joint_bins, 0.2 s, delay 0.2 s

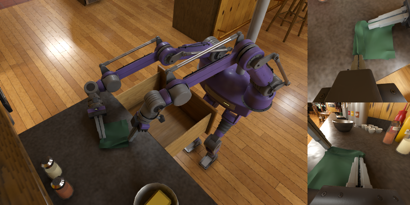R joints 12 68 93 73 78 86, 757 -124 278, 36 87 -34, 93 -38 0, 3. L joints -16 35 98 1 54 -7, 667 -28 291, 44 -17 -88, -37 -93 0, 2. Torso joints 281. Camera 919 422 1149, -42 -49 -77, -77 64 1

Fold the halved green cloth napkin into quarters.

128 128 128 128 128 128 17 131 133 122 134 129 117 0 128
